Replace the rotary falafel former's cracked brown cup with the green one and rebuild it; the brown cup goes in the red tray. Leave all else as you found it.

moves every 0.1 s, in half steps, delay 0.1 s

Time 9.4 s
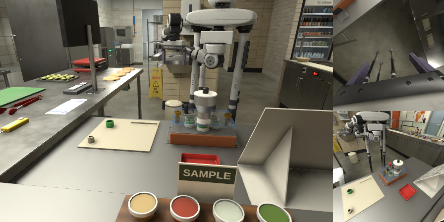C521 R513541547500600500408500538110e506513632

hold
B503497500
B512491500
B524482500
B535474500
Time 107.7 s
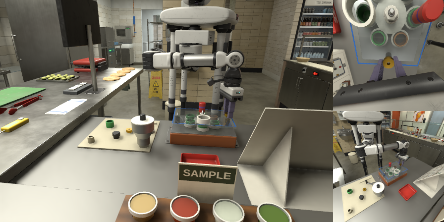C521 R567580447500600500462500593028e486529487

R502498502500376500500
R502498502500378500500
R502498502502378500500e500518498
R502498502502378500500
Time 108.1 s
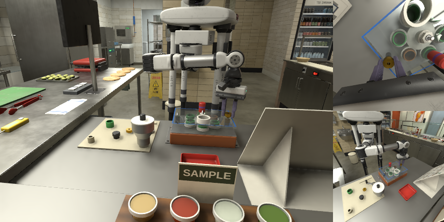C521 R567580447500600500404500528028e486532487

R502498502502378500500
R500498502500382500500
R500494502500406500500
R500490502500434500500
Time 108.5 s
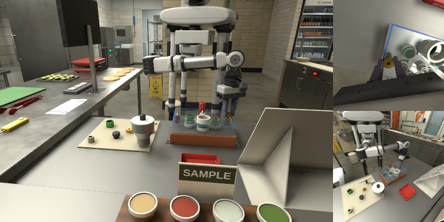C521 R567579447500600500414500449028e486534486

R500492502500466500500
R500496502500488500500
hold
hold
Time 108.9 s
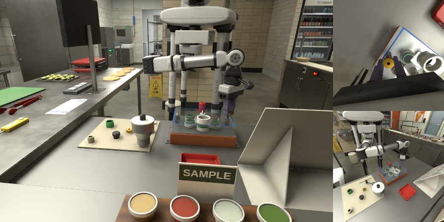C521 R567578447500600499423500436028e486533486

R500488500
R496476500
R482462504502504500500e486462514
R463458508500510500500e471450528
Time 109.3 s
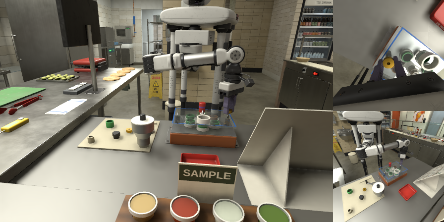C521 R566574448500600500423500437028e486530487

R433464514500522500500e451466544
R408476519500532500500e435484560
R394486523502540500500
R390492525502542500500
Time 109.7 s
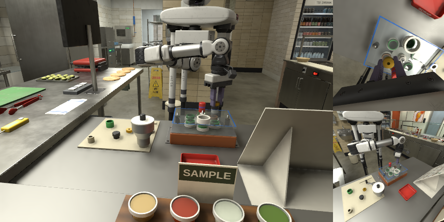C521 R548568451500600500411500455028e473525499

R392500525500544500500
R394506525500544502500
R392512523502542502500
R390514521502542500500
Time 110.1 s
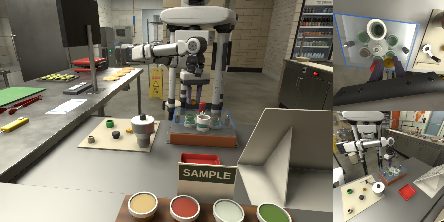C521 R525569456500600500401500485028e460526517

R393518519500542500500
R395520518500542502500
R396522520500544502500
R392524523500544500500
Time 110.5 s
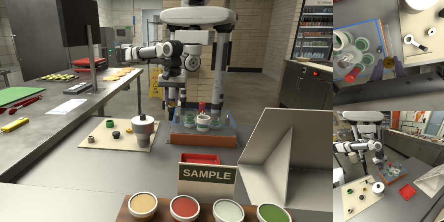C521 R502573460500600500401500517028e452529534

R394528523500542500500
R396530522500542500500
R400534522500542502500
R400538520500544502500
